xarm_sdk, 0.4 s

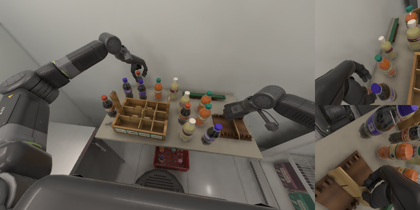R 434 -362 995, 34 -48 -81, 0 86 -51, 0, tips 15 38 123, 23 53 125, 6 53 125, -10 40 63, -21 40 57. L 577 175 1121, 1 0 -100, -73 68 -1, 34, tips 15 -22 124, 23 -71 125, 7 -71 125, -10 -40 66, -21 -39 60. Head 7 50. Camera 69 9 1484, 64 8 -77, 12 -99 0
right.set_servo_cartesian([433.6, -362.0, 994.6, -147.5, 16.9, -169.4])
right.set_gripper_position(0)
right.move_thumb(15.0, 38.3, 123.5)
right.move_index(23.5, 52.6, 125.0)
right.move_middle(5.8, 52.6, 124.8)
right.move_ring(-9.9, 40.4, 63.2)
right.move_little(-21.0, 39.6, 57.3)
left.set_servo_cartesian([576.7, 175.4, 1121.2, -179.7, 0.3, -133.0])
left.set_gripper_position(301)
left.move_thumb(14.8, -22.1, 124.4)
left.move_index(23.3, -71.0, 125.4)
left.move_middle(6.8, -71.1, 125.2)
left.move_ring(-9.9, -40.3, 66.0)
left.move_little(-21.4, -39.0, 59.7)
head.move(7.1, 50.0)

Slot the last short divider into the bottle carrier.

right.set_servo_cartesian([433.3, -351.8, 1040.5, -147.5, 16.9, -169.9])
right.move_thumb(16.3, 51.9, 118.7)
right.move_index(21.8, 46.3, 122.9)
right.move_middle(5.4, 45.9, 121.7)
right.move_ring(-9.9, 40.4, 59.7)
right.move_little(-20.9, 39.7, 54.6)
left.set_servo_cartesian([576.6, 175.4, 1121.3, -179.7, 0.3, -133.0])
left.set_gripper_position(305)
left.move_thumb(14.7, -21.7, 124.8)
left.move_index(23.3, -71.2, 125.4)
left.move_middle(6.8, -71.3, 125.3)
left.move_ring(-9.9, -40.6, 65.9)
left.move_little(-21.1, -39.0, 59.8)
